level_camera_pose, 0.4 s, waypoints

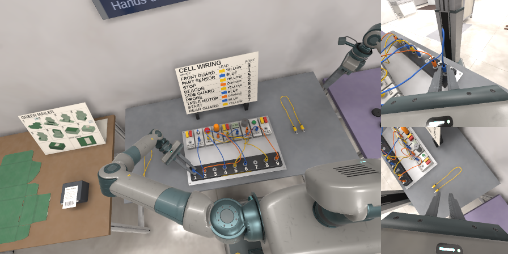R 512 885 644, -29 95 -4, 58 21 79, 26. L -156 1090 320, 66 54 -51, -61 0 -79, 13. Base. Camera 1163, -13 88 46, 99 15 0
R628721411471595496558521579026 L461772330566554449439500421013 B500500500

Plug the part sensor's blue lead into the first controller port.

R628721411470595496557521579026 L461778330566555449439500421000
